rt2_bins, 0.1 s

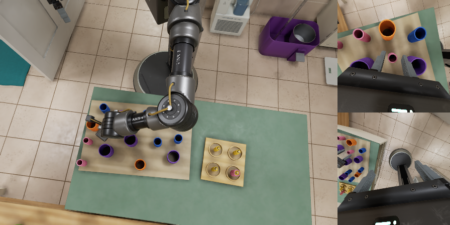R 453 59 428, 0 0 -100, 0 -100 0, 110. L 502 438 92, 19 -35 -92, -87 -49 0, 44. Camera 363 748 1101, -14 -25 -96, -91 41 3

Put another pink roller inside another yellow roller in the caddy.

0 128 128 128 128 128 128 0 128 128 119 128 128 128 153
